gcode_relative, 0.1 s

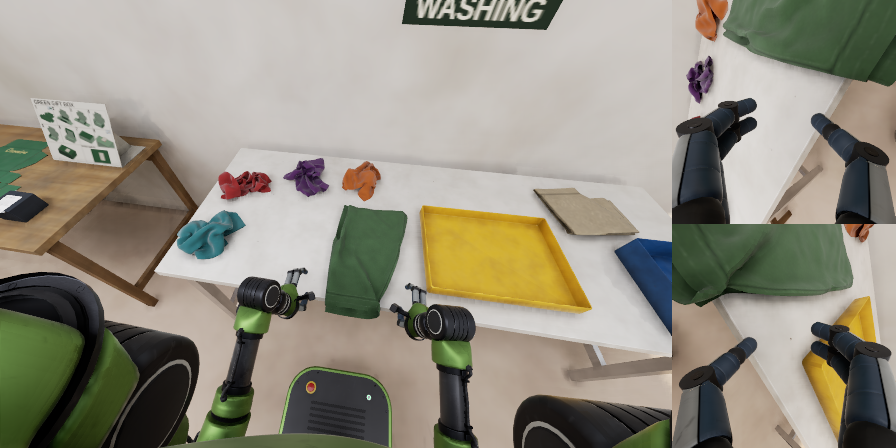R 394 -172 66, 73 8 -67, 66 -32 68, 59, tips 0 -39 145, 12 38 147, -12 38 146. L 398 158 72, 73 -16 -66, -67 -30 -68, 60, tips 0 39 145, 12 -38 146, -12 -38 146. Base. Head 8 52. Camera 105 10 790, 61 9 -79, 14 -99 0

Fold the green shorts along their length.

T1 G91 G1 X-4.8 Y4.9 Z-5.7 A-2.7 B-0.5 C2.5 S60.0
T2 G91 G1 X-6.0 Y-3.9 Z-5.4 A2.6 B-0.1 C-2.5 S60.3
